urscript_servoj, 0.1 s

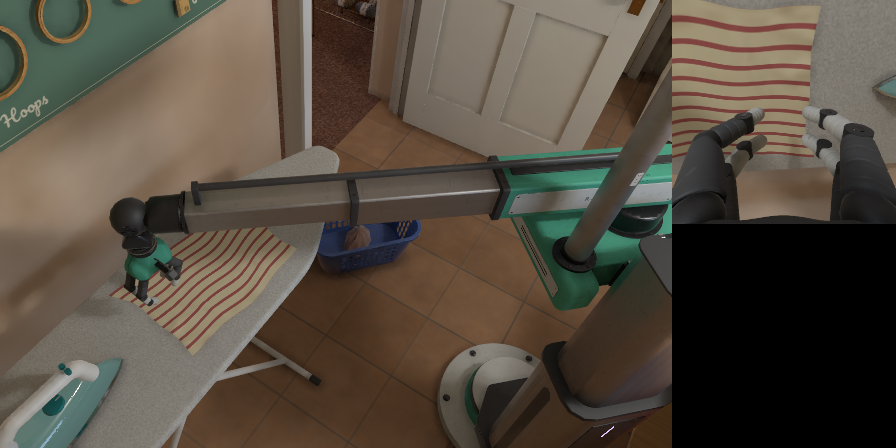R joints -86 269 291 0 -90 -46, 121 1038 966, 0 0 -100, -67 75 0, 42, tips 18 -29 147, 18 29 147, -18 29 147, -18 -29 147. Torso joints 882. Camera -599 818 2054, 60 -15 -79, -20 -98 3
servoj([-1.5030, 0.269, 0.291, -0.0030, -1.5711, -0.7958])
rq_move(171)
set_thumb([0.018, -0.029, 0.147])
set_index([0.018, 0.029, 0.147])
set_middle([-0.018, 0.029, 0.147])
set_ring([-0.018, -0.029, 0.147])
set_torso([0.882])

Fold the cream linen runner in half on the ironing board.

servoj([-1.5164, 0.273, 0.295, 0.0004, -1.5679, -0.7952])
rq_move(170)
